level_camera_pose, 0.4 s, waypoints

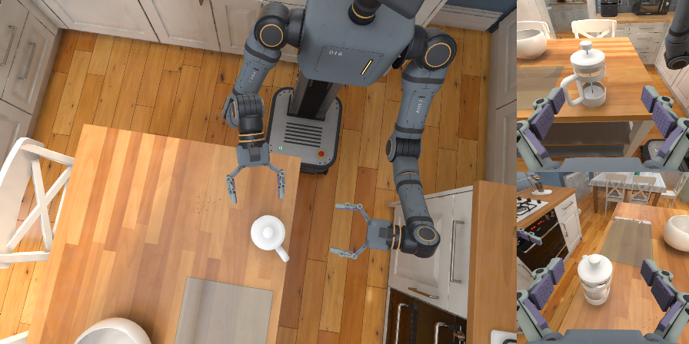R 1 826 74, 10 35 -93, -99 0 -11, 106. L 207 914 8, -95 26 16, 16 0 99, 106. Camera 2062, 0 98 18, 100 0 0
R500706269510535407401500489106 L552728252405526516516500599106

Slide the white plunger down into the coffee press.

done
